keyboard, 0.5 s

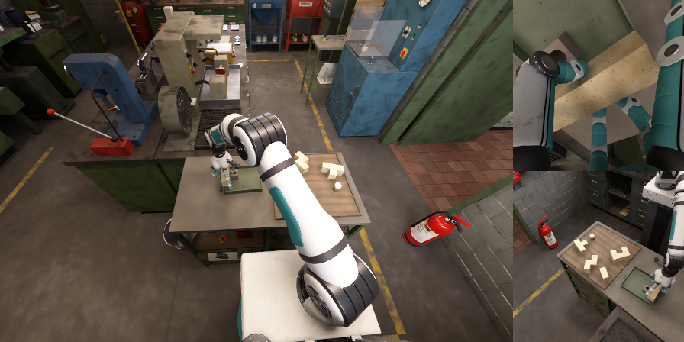R -165 795 591, 2 100 0, -99 2 -10, 33, tips 0 -30 146, 99 -32 140, 12 18 146, -12 18 146, -100 -33 140. Base. Camera 893, 0 80 61, 100 0 0

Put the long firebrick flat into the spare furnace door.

> f8 x15 middle 2 0 0 ring -1 0 0
